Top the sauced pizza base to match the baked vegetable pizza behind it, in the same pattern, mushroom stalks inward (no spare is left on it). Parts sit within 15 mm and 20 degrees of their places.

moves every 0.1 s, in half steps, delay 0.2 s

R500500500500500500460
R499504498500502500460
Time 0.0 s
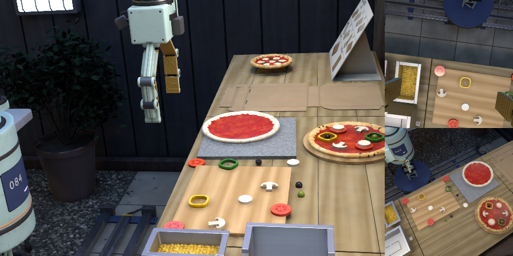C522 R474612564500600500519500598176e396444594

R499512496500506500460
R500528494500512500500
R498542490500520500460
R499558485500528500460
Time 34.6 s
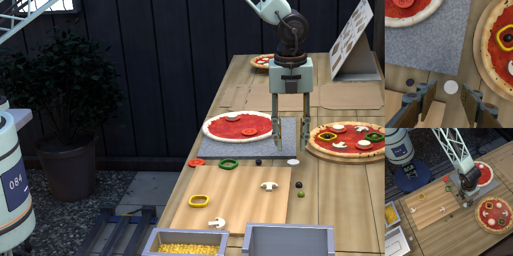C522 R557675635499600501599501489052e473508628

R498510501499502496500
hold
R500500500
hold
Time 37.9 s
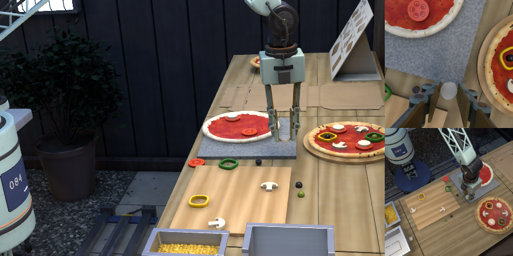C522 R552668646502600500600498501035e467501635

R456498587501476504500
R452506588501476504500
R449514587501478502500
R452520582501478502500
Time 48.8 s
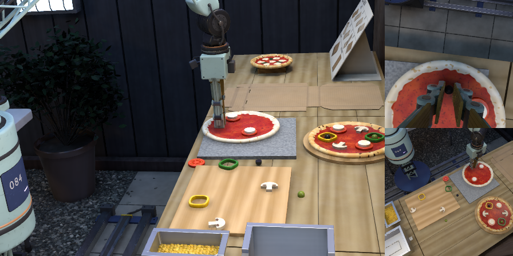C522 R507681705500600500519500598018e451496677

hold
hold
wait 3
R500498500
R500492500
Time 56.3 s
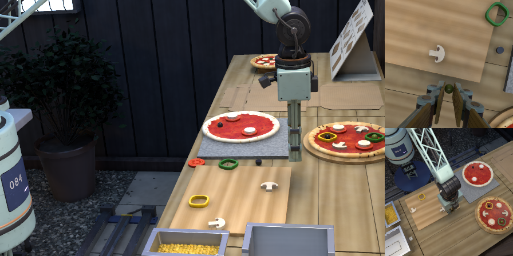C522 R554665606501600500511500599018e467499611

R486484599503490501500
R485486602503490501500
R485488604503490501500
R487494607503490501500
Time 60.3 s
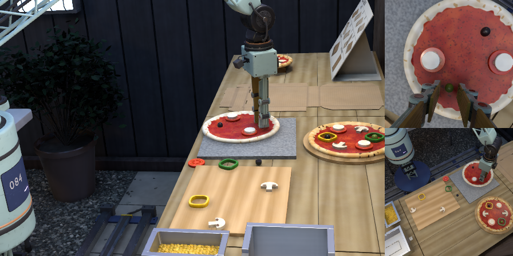C522 R541678699500600501476500597036e464509669

R476442452500482500500
R468454431501480502500
R465468417499480503500
R462480410499478503500
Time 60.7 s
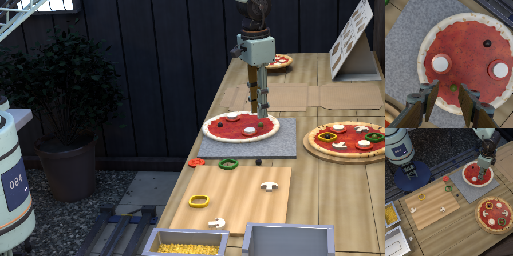C522 R538667693501600501467500595049e459499664

R455486408499478503500
R454496406499478503500
R456504405497478503500
R456508410497478503500
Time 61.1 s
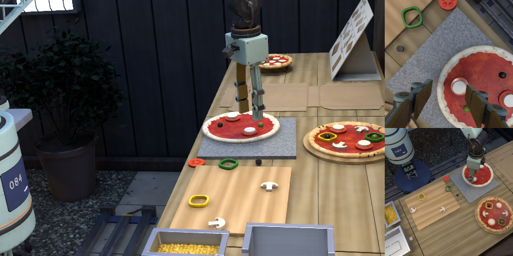C522 R530662675502600502452499588070e454488653

R453508413497478503500
R454512410497478503500
R458518411496478501500
R460526415496478501500
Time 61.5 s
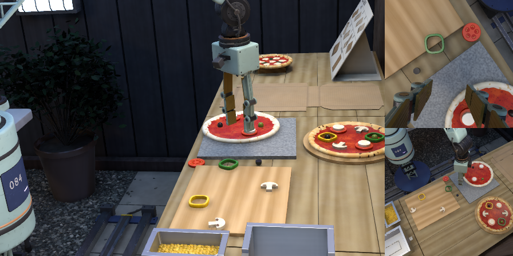C522 R520663655501600502438499579070e452482641

R464534426497480503500
R476540447497484503500
R486542467498488501500
R494534485498492501500
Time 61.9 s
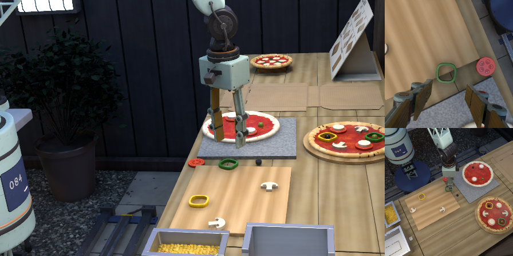C522 R512667639501600502427500569070e452481630

R498524494498494501500
R500512500
hold
hold
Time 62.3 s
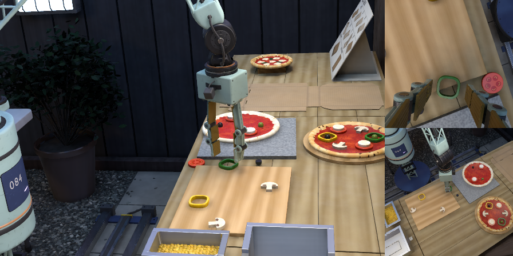C522 R509675633500600502422499562070e456486628

R504506499
R506514500
R504522500
R503522503
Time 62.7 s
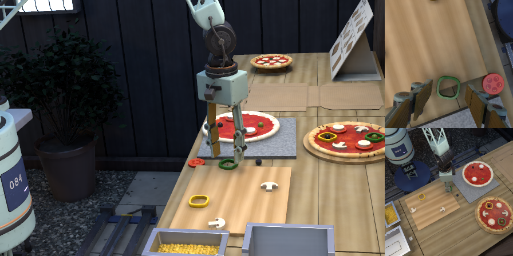C522 R509676633500600501421499562070e457486628

R503520501
R502516499
R500510500
hold
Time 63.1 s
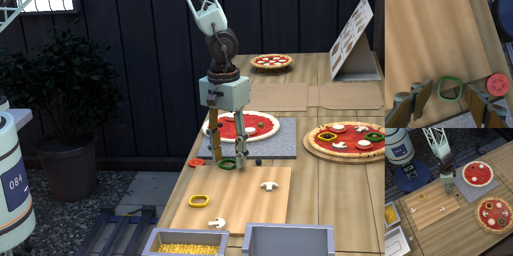C522 R510681633499600501421499562070e460490628

hold
R500500500500500500479
hold
hold
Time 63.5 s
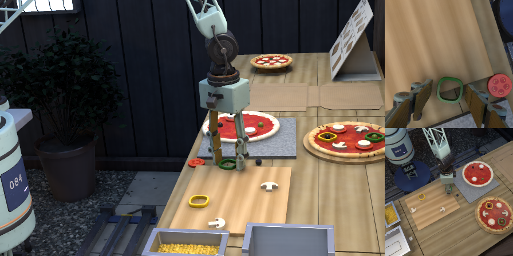C522 R510682633500600501421500562070e460491629

hold
hold
hold
R500502500500500500492
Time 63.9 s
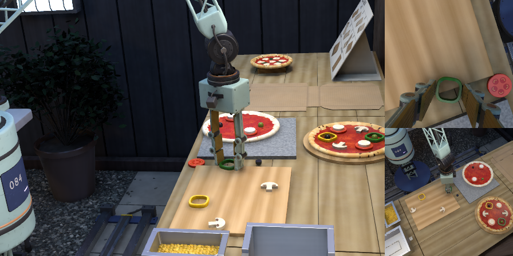C522 R510682633500600501421500562056e460491629

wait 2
R500494500500500500507
R500484500
R501466502
R505452509500502500500
R513442529500506500500
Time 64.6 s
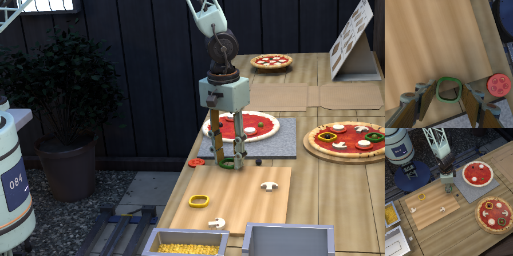C522 R510680633500600501421500562056e459489629

R523442551501508502500
R533452571499510503500
R538464584501510502500
R539476592500510500500
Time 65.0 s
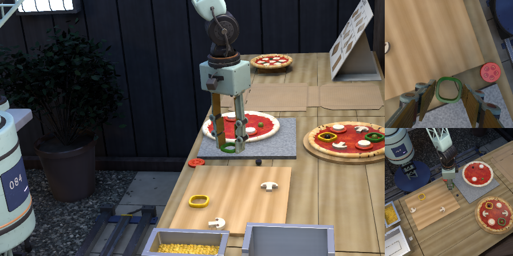C522 R513669639501600501424500565057e453483632

R542482595502510499500
R545490597502510499500
R546494594502508499500
R543498593503508497500
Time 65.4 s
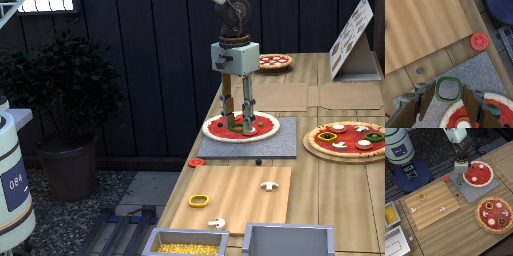C522 R521662658499600499429500571057e452484644

R542504591503510497500
R544512590503510497500
R546520590503510497500
R538528586504510499500
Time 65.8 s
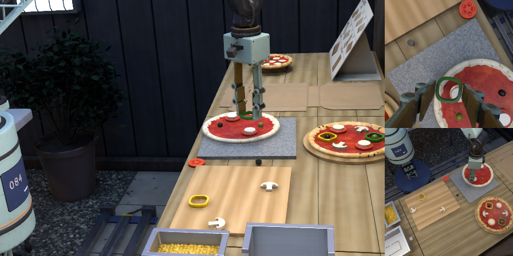C522 R530661675499600499434500575057e455490655

R531536576503508497500
R521544552503506497500
R515546529503506497500
R508536510
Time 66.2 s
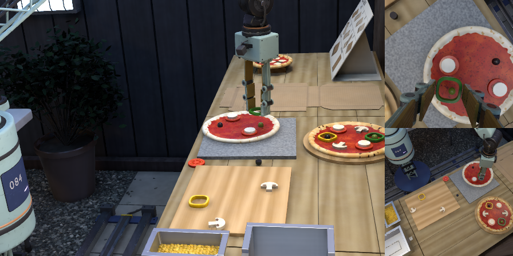C522 R539667696498600499440500580057e460502666

R504524500503502497500
R500520496
R501526497
R500526500
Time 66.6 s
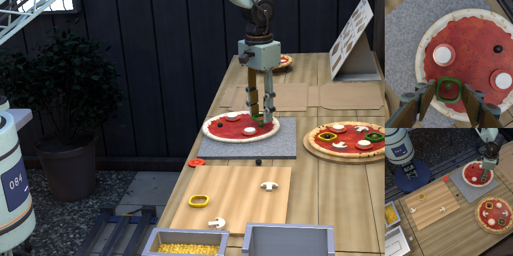C522 R541675700500600500442500582057e463508669

R500520500
R500510500
hold
hold
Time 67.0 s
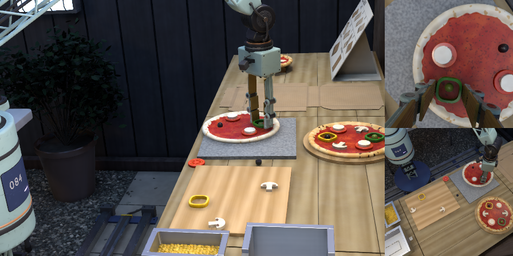C522 R541680699500600500442500582057e465510669

R500500500
hold
R500500500500500500514
R500500500500500500507
hold
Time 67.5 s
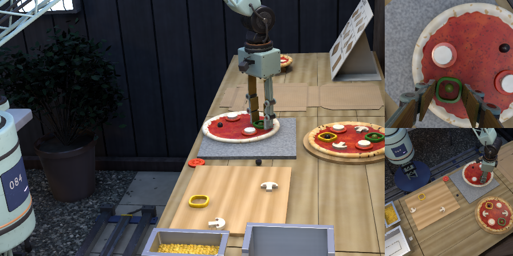C522 R541680699500600501442500582057e465511670

hold
hold
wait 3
R500494500
R499488498500502500509
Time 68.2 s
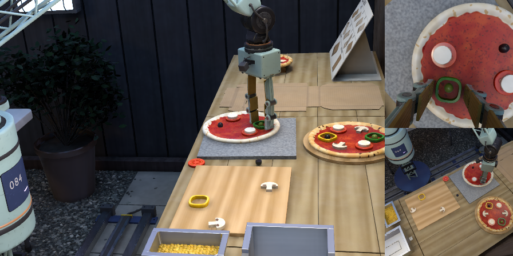C522 R541680699500600501442500582064e465511670

R499478498
R499470496
R495458491500504500500
R489448483500508500500
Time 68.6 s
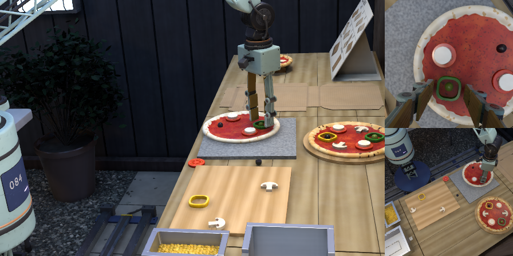C522 R541677699500600501443500582069e464509669

R479446461501512502500
R469454441499514503500
R464464420499516503500
R459472408499516503500
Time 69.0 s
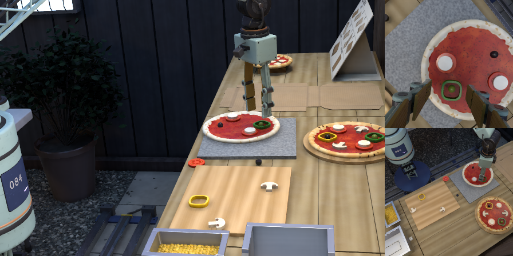C522 R538666693501600501449500586073e459500665

R457482403499516503500
R458486405499518503500
R459490407499518503500
R458494405499516503500
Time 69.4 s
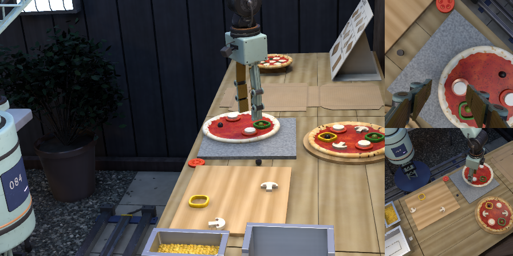C522 R529661674501600501460499592073e454489654

R457496403497516503500
R457498403497518503500
R456500405497518503500
R455500402497518503500
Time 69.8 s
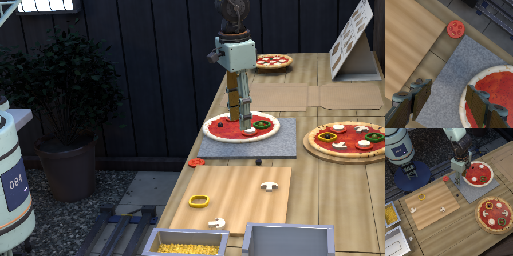C522 R520659653502600502472499596073e450481641

R456502399497516503500
R455508397497516503500
R456510399497518503500
R455510403496518501500
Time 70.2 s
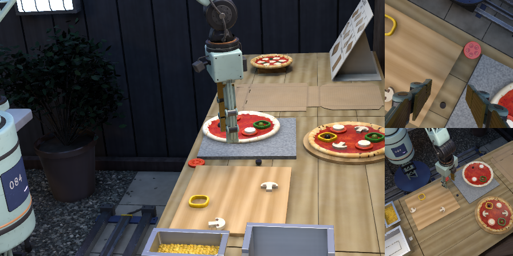C522 R511660632501600502484499599073e447476628

R459510407496518501500
R461514406496518501500
R460518404497516503500
R458522405499516503500
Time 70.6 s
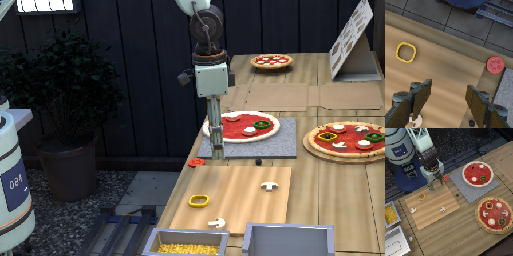C522 R501662612501600501498499600073e445474615

R460524410498516501500
R464524422496516501500
R468526437496512501500
R477530449496510501500
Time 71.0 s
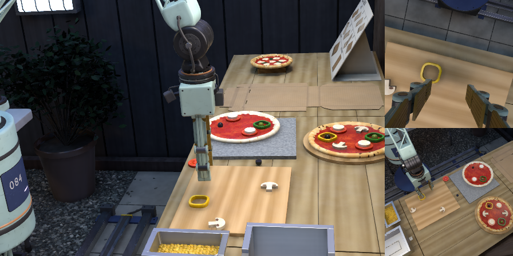C522 R493667592501600502510498599073e444474600

R483532466496508501500
R490532480496506501500
R495526493496504501500
R497516499
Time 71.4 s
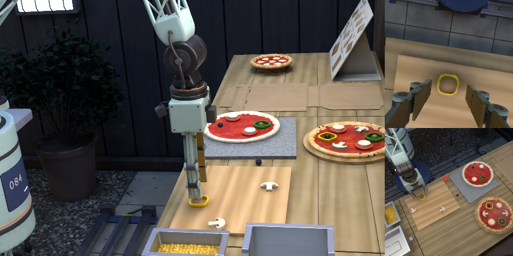C522 R488673582501600502517498598073e446478592

R499508503498502501500
hold
hold
hold
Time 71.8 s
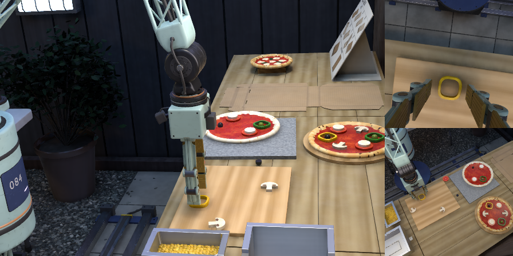C522 R488676582500600500519500598073e449481591

R501506502
R501512502
R503518501
R501520502
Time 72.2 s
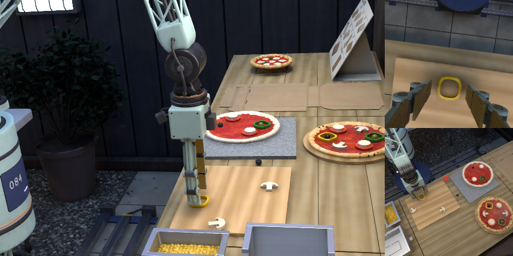C522 R488677582500600500519500598073e449481591

R501518502
R501516502
hold
hold
